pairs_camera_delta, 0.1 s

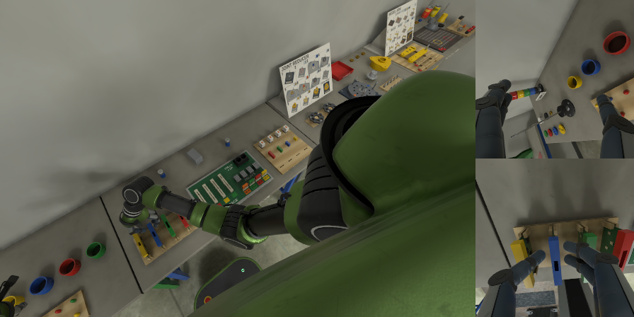R -354 269 813, 7 58 81, 79 -53 31, 27, tips 0 -23 146, 12 21 147, -12 21 147. L -673 389 556, -75 15 64, 60 57 57, 126, tips 0 75 145, 12 -74 147, -12 -74 147. Base. Head -37 57. Camera 927, 0 -54 -84

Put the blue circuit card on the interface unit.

R: position x=+0 y=+9 z=+14 rotation rx=+0.0 ry=+0.0 rz=+0.0 grip=+1 thumb thumb_x=+0 thumb_y=+0 thumb_z=+0 index index_x=+0 index_y=+0 index_z=+0 middle middle_x=+0 middle_y=+0 middle_z=+0 | L: position x=+0 y=+0 z=+0 rotation rx=-0.1 ry=-0.1 rz=+0.0 | base forward=+0 left=+0 turn_left=+0.0 | head pan=+0.1 tilt=+0.0
